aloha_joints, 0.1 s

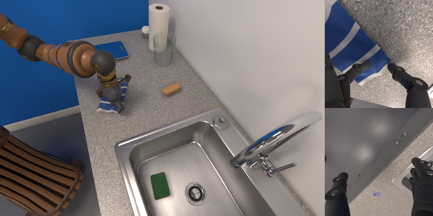R joints 54 0 61 0 -115 -90, 701 -238 1135, 0 0 -100, 0 100 0, 126, tips 0 -75 145, 23 74 147, 0 74 147, -23 74 147. L joints 3 21 102 -158 105 -23, 457 353 931, 0 0 -100, 89 -46 0, 35, tips 0 27 145, 23 -99 132, 0 -26 147, -23 -103 129. Torso joints 928. Camera 766 7 1507, -16 58 -80, 93 35 6
[0.054, 0.372, 1.782, -2.760, 1.824, -0.401, 0.28, 0.000, 0.027, 0.145, 0.023, -0.099, 0.132, 0.000, -0.026, 0.147, -0.023, -0.103, 0.129, 0.936, 0.001, 1.073, 0.000, -2.008, -1.571, 1.00, 0.000, -0.075, 0.145, 0.023, 0.074, 0.147, 0.000, 0.074, 0.147, -0.023, 0.074, 0.147, 0.928]

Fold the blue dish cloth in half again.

[0.052, 0.374, 1.784, -2.758, 1.824, -0.399, 0.29, 0.000, 0.028, 0.145, 0.023, -0.103, 0.128, 0.000, -0.026, 0.147, -0.023, -0.103, 0.128, 0.935, 0.001, 1.076, 0.000, -2.010, -1.571, 1.00, 0.000, -0.075, 0.145, 0.023, 0.074, 0.147, 0.000, 0.074, 0.147, -0.023, 0.074, 0.147, 0.928]
